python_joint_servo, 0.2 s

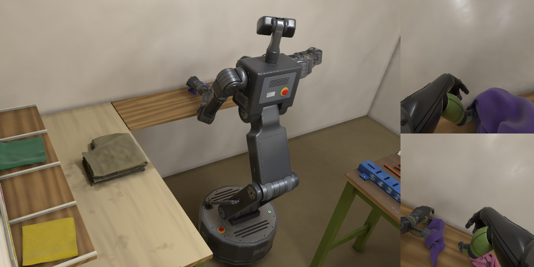R joints 75 62 -92 142 11 -67 99, 440 -138 242, 41 28 -87, 90 1 43, 21, tips 15 21 124, 15 72 125, 7 44 74, -10 40 66, -22 39 59. L joints 24 4 -36 70 -65 -36 100, 650 67 60, 73 -11 -67, -67 -25 -70, 24, tips 15 -20 124, 15 -74 125, 6 -44 74, -10 -40 66, -22 -39 59. Torso joints 472. Base. Camera -1270 1175 1272, 68 -43 -59, -47 -88 9
right.servo_j([1.313, 1.091, -1.602, 2.486, 0.185, -1.163, 1.719])
right.gripper.move(0.021)
right.move_thumb(0.015, 0.021, 0.124)
right.move_index(0.015, 0.072, 0.125)
right.move_middle(0.007, 0.044, 0.074)
right.move_ring(-0.010, 0.040, 0.066)
right.move_little(-0.022, 0.039, 0.059)
left.servo_j([0.419, 0.065, -0.632, 1.217, -1.136, -0.625, 1.739])
left.gripper.move(0.024)
left.move_thumb(0.015, -0.020, 0.124)
left.move_index(0.015, -0.074, 0.125)
left.move_middle(0.006, -0.044, 0.074)
left.move_ring(-0.010, -0.040, 0.066)
left.move_little(-0.022, -0.039, 0.059)
torso.move(0.472)
base.move(0.000, 0.000, 0.000)

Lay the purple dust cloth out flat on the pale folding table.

right.move_ring(-0.010, 0.040, 0.065)
left.servo_j([0.415, 0.063, -0.633, 1.220, -1.139, -0.628, 1.739])
left.gripper.move(0.017)
left.move_thumb(0.015, -0.025, 0.124)
left.move_index(0.014, -0.070, 0.125)
left.move_ring(-0.010, -0.040, 0.065)
